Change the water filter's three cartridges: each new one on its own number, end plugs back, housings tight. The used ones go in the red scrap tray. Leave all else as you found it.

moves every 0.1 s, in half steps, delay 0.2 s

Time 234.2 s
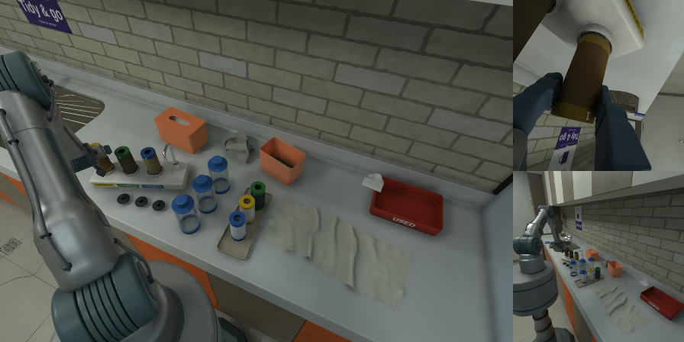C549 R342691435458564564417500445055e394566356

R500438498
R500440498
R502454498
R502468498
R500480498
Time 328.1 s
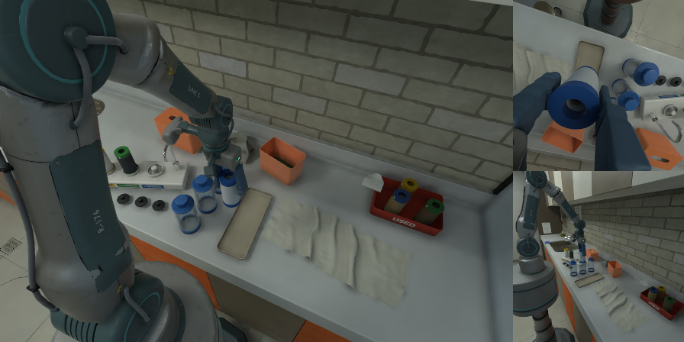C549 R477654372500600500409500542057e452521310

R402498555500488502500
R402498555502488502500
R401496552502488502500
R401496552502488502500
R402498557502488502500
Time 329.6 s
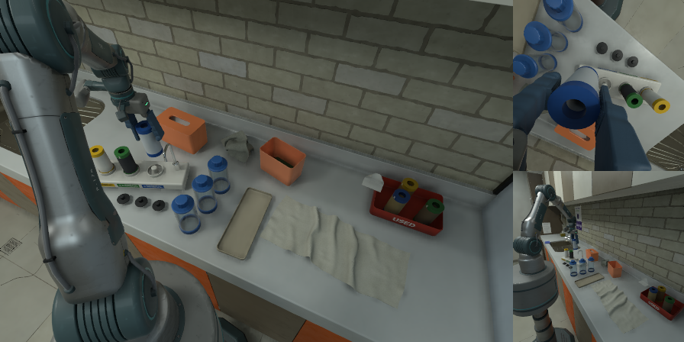C549 R407650419501600500400501509057e427536340

R453556547502486500500
R474568525
R488566510
R498566498
R503566497
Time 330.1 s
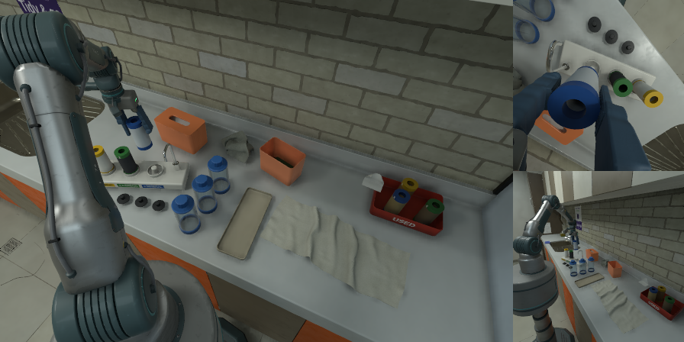C549 R392661433500600500400500496057e419550354

R503566497500498500500
R502564498
R502562498
R502556498
R503544497
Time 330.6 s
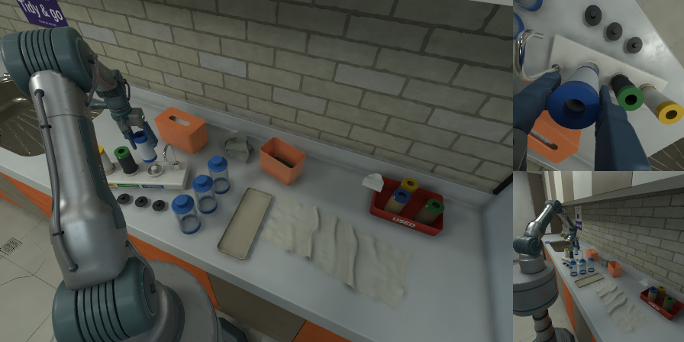C549 R392678434500600500400500495057e417558360

R501528496
R501510496
R501500496
hold
hold
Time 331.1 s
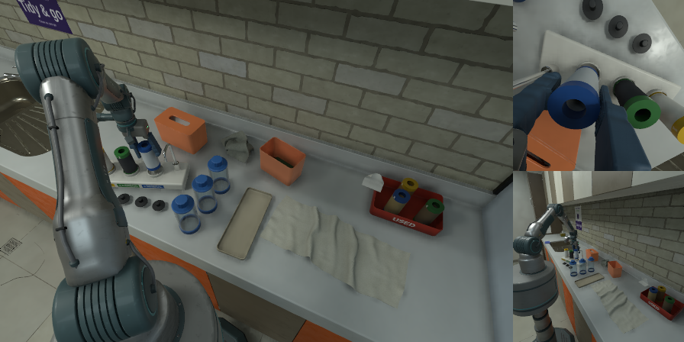C549 R392689434500600500400500495057e415563364

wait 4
R501500496
R501506496
R501512494
R501514496
R501514496
R501512496
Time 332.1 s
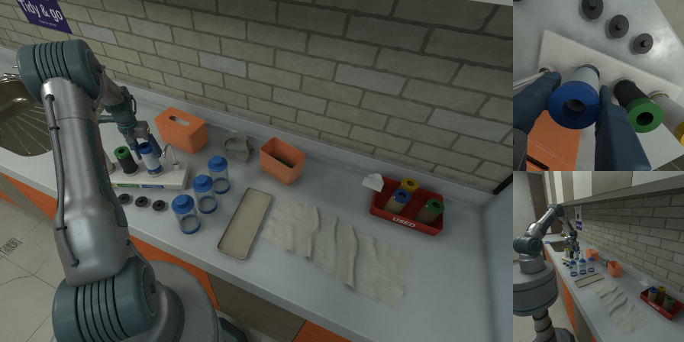C549 R393691434500600500400500495057e415564364

R501510496
R501508496
R501504496
hold
hold
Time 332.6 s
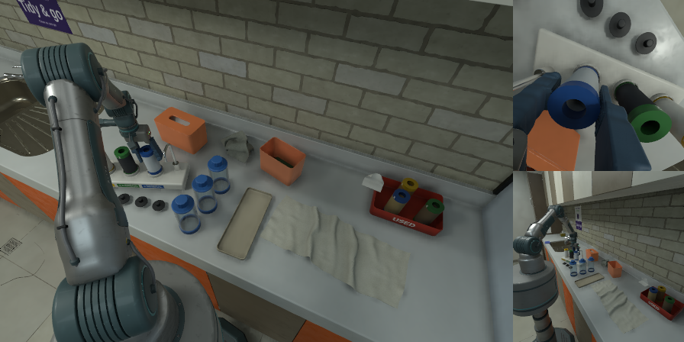C549 R392695433500600500400500495057e415566366

R500500498
R502504498
R502508498
R502506498
R501506496
R501506496
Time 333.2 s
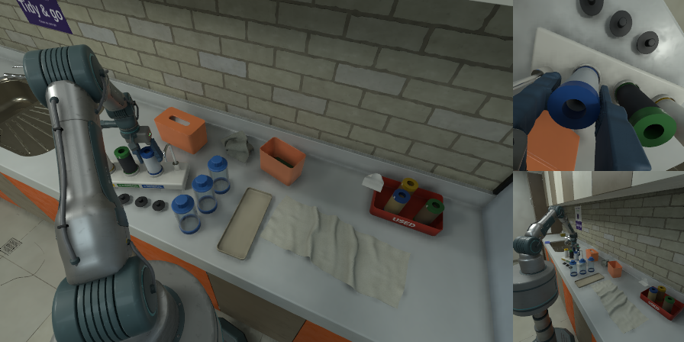C549 R393696434500600500400500495057e415567366

R501504496
R501506496
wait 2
R500502498
R500500498500500500515
R500498498
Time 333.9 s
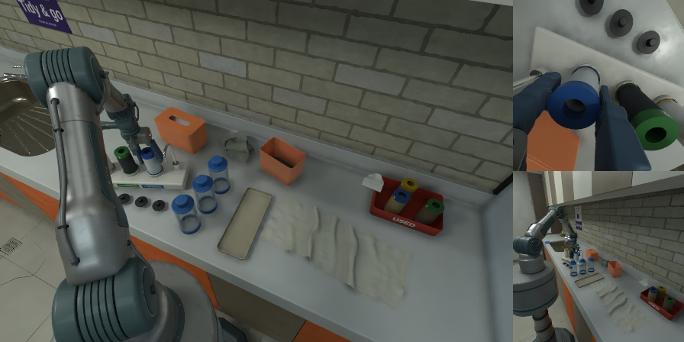C549 R393697434500600500400500495057e415568367

R501496496502500500503
hold
R497492495500500500496
R495494497
R495494497
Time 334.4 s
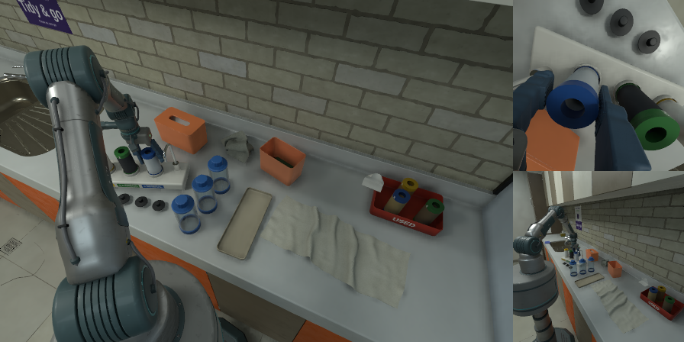C549 R393697434500600500400500495064e415567367

R497494497
hold
hold
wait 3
R501488496
R501476496
